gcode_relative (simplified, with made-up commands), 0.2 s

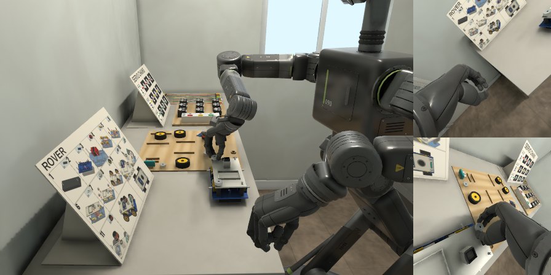R 415 -150 85, 0 0 -100, 49 -87 0, 16, tips 15 31 124, 24 63 125, 6 61 125, -10 42 56, -22 42 51. L 429 383 151, 0 0 -100, -91 42 0, 5, tips 15 -37 124, 24 -56 125, 6 -57 125, -10 -40 66, -22 -39 60. Base. Camera 641 809 551, -18 -91 -38, -98 20 0

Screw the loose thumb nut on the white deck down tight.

T1 G91 G1 X0.0 Y-0.4 Z0.4 A0.3 B-0.1 C-1.9 S0.8
T2 G91 G1 X0.0 Y0.0 Z0.0 A0.0 B0.0 C0.0 S5.3
